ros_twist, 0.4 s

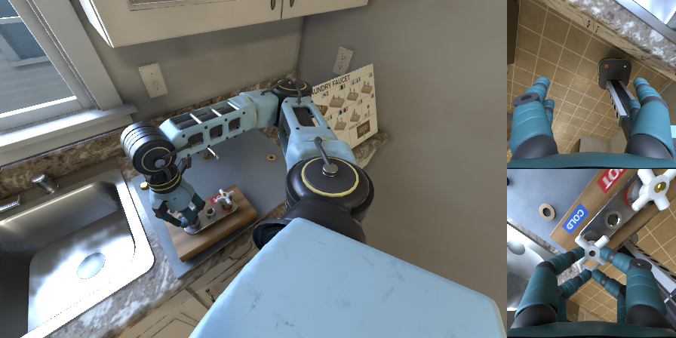R 348 -207 134, 0 0 -100, -96 -28 0, 16, tips 19 -15 131, 19 18 131, -19 7 128, -19 -7 128. L 350 321 329, 0 0 -100, 0 -100 0, 112, tips 19 66 131, 19 -66 131, -19 -66 131, -19 66 131. Base. Head -63 47. Camera 89 -71 564, 31 -61 -73, -89 -45 0

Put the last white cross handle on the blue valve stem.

right_twist: {linear: {x: 0.000, y: 0.001, z: -0.023}, angular: {x: 0.00, y: 0.00, z: 0.00}}
right_gripper: {position: 0.002}
right_thumb: {thumb_x: 0.000, thumb_y: 0.000, thumb_z: 0.000}
right_index: {index_x: 0.000, index_y: 0.003, index_z: 0.000}
right_middle: {middle_x: 0.000, middle_y: 0.000, middle_z: 0.000}
right_ring: {ring_x: 0.000, ring_y: 0.000, ring_z: 0.000}
left_twist: {linear: {x: 0.000, y: 0.000, z: 0.000}, angular: {x: 0.00, y: 0.00, z: 0.00}}
left_gripper: {position: 0.112}
left_thumb: {thumb_x: 0.000, thumb_y: 0.000, thumb_z: 0.000}
left_index: {index_x: 0.000, index_y: 0.000, index_z: 0.000}
left_middle: {middle_x: 0.000, middle_y: 0.000, middle_z: 0.000}
left_ring: {ring_x: 0.000, ring_y: 0.000, ring_z: 0.000}
cmd_vel: {linear: {x: 0.000, y: 0.000}, angular: {z: 0.000}}
head: {pan: 0.00, tilt: 0.00}
